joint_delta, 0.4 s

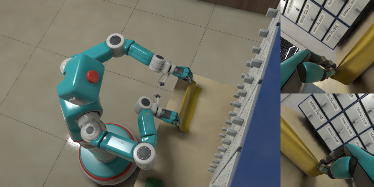R joints 108 54 -99 133 28 -114 107, 396 -209 68, 38 -33 -86, 65 -57 50, 0, tips 9 23 82, 12 32 82, 3 31 83, -8 28 80, -18 30 72. L joints 98 18 -88 76 42 -25 46, 517 -71 69, 44 -37 -82, -61 54 -58, 0, tips 11 -25 83, 17 -33 83, 5 -32 84, -8 -28 80, -17 -30 72. Torso joints 155. Camera 230 -579 1268, 5 41 -91, 92 -37 -12

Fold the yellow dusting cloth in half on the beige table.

R500499502502502497500500t503516494i502491496m499496498r500500500l500500500 L497504503508494496503500t501481492i496508496m498506497r500499501l500500500
